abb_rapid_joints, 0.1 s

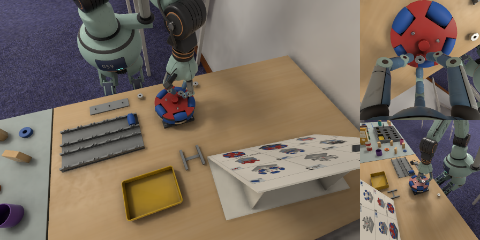R joints -36 24 94 -7 54 -164, 406 299 104, 0 0 -100, -92 -40 1, 30, tips 0 -23 146, 21 10 146, -20 10 146. Torso joints 212. Base. Camera 791 215 572, -49 11 -86, 17 98 3
MoveAbsJ [-35.8,24.4,93.6,-7.4,54.3,-164.0], vmax, fine, tool0;
g_MoveTo 30.2;
Set_thumb [0.0,-23.0,146.0];
Set_index [21.4,10.3,146.3];
Set_middle [-20.0,10.4,145.7];
Set_torso [211.5];
Set_base [0.0,0.0,0.0];

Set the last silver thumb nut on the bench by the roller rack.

MoveAbsJ [-35.8,24.4,93.6,-7.3,54.3,-153.1], vmax, fine, tool0;
g_MoveTo 30.9;
Set_thumb [0.0,-23.9,146.3];
Set_index [19.9,11.3,146.6];
Set_middle [-20.5,11.3,146.0];
Set_base [-0.2,-0.1,0.0];
